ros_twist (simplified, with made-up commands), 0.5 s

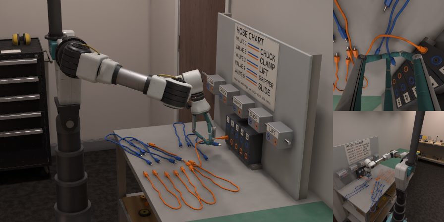R 598 -124 64, 23 -15 -96, 97 -7 24, 3, tips 0 -5 198, 11 6 197, -6 3 198. Base. Camera -233 -2191 1025, 28 90 -34, 96 -29 1

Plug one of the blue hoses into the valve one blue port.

twist: {linear: {x: -0.011, y: 0.032, z: 0.037}, angular: {x: 0.00, y: 0.00, z: 0.89}}
gripper: {position: 0.000}
thumb: {thumb_x: 0.000, thumb_y: 0.000, thumb_z: 0.000}
index: {index_x: 0.000, index_y: 0.000, index_z: 0.000}
middle: {middle_x: 0.000, middle_y: 0.000, middle_z: 0.000}
cmd_vel: {linear: {x: 0.000, y: 0.000}, angular: {z: 0.000}}
